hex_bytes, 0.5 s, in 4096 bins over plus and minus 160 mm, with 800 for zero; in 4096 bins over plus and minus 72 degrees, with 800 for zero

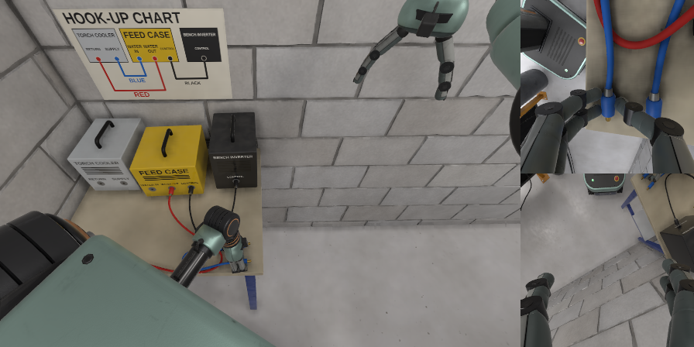R 268 232 426, 0 100 -1, -88 0 47, 126, tips 0 -75 146, 12 74 147, -12 74 147. L -62 765 273, 15 99 -7, -8 8 99, 14, tips 0 17 146, 12 -15 147, -12 -13 148. Base. Camera 1603, 0 76 64, 100 0 0

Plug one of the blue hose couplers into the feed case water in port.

7FC7FF802800800800000800800800800800800800800800800800800800800800FFF80069F7388008E877A80091177A800800800
